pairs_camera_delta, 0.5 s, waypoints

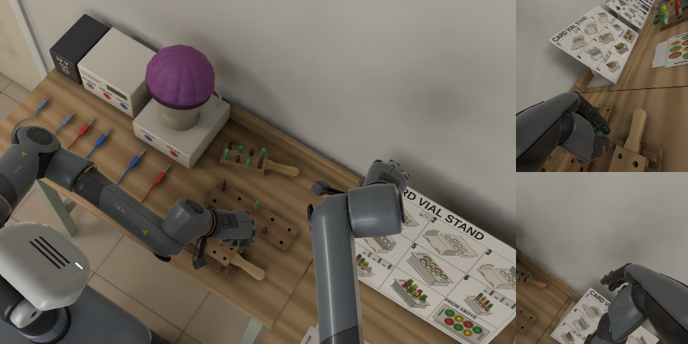R 192 47 1069, -9 41 91, 53 -75 39, 96, tips 17 -13 122, 29 106 123, 6 107 125, -18 107 121. L -46 165 1417, -1 41 91, -96 25 -12, 2, tips 17 -37 123, 24 -56 125, 6 -54 124, -14 -42 57. Camera 1439, 9 -41 -91

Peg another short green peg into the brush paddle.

R: position x=+0 y=+0 z=+0 rotation rx=+0.0 ry=+0.1 rz=+0.0 | L: position x=-55 y=+13 z=+4 rotation rx=-0.1 ry=-0.3 rz=+0.2 grip=-2 thumb thumb_x=+3 thumb_y=-22 thumb_z=-10 index index_x=-1 index_y=+14 index_z=-6 middle middle_x=+0 middle_y=+10 middle_z=-5 ring ring_x=+0 ring_y=+0 ring_z=+0
